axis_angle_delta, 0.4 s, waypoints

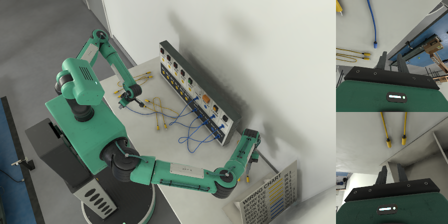R 584 -554 906, -47 -43 -77, 67 -74 0, 30. L 327 254 896, -29 41 -87, -94 -29 18, 30. Base. Camera -26 -627 2127, 37 43 -82, 77 -64 0

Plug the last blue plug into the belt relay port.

right position: 0.0 0.0 0.0
left position: 2.8 4.8 1.7; rotation: 0.70 -0.40 -0.59 16.0
base: 0.0 0.0 0.0
